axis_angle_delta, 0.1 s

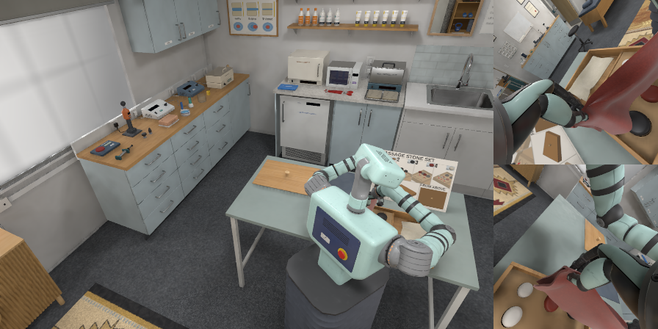R 334 187 198, 0 0 -100, -27 96 0, 2, tips 13 37 102, 18 51 106, 3 52 104. L 521 241 199, -1 0 -100, -27 96 0, 2, tips 15 -28 105, 18 -44 106, 3 -41 104. Base. Camera -693 -533 1296, 38 73 -57, 86 -50 -6

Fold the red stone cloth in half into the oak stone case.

right position: -0.6 0.3 0.1; rotation: -0.51 -0.86 0.05 0.4; gripper: 0.0; thumb: 0.4 2.7 -1.7; index: -0.1 -2.6 -1.3; middle: 0.1 -1.1 -0.5
left position: -0.5 0.3 0.2; rotation: -0.42 -0.90 0.07 0.4; gripper: 0.0; thumb: 0.4 -4.0 -2.3; index: -0.3 2.6 -1.5; middle: 0.1 1.0 -0.7
base: 2.5 -2.6 -3.8
